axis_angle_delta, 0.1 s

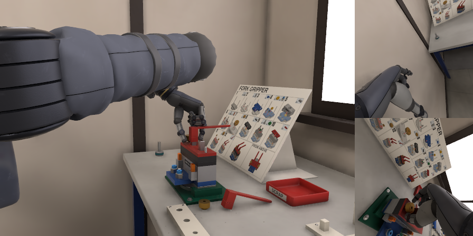R 615 -76 132, -24 -35 -91, 82 -57 0, 20, tips 17 21 125, 15 68 125, 6 43 74, -10 40 66, -21 39 60. L 418 445 185, 0 0 -100, -100 0 0, 72, tips 15 12 123, 16 -105 124, 6 -44 74, -10 -40 66, -21 -39 60. Base. Camera -73 -542 308, 79 60 -15, 60 -80 0

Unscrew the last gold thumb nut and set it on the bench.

right position: -1.3 1.1 -0.1; rotation: 0.00 0.86 0.50 0.2; gripper: 1.5; thumb: -0.5 0.5 -0.1; index: 0.0 -0.1 0.0; middle: 0.0 0.0 0.0; ring: 0.0 0.0 0.0; little: 0.0 0.0 0.0
left position: 0.1 -0.1 0.0; rotation: 0.93 0.36 -0.06 0.1; gripper: 7.2; thumb: 0.0 0.0 0.0; index: 0.0 0.0 0.0; middle: 0.0 0.0 0.0; ring: 0.0 0.0 0.0; little: 0.1 0.0 0.0
base: 0.0 0.0 -0.1
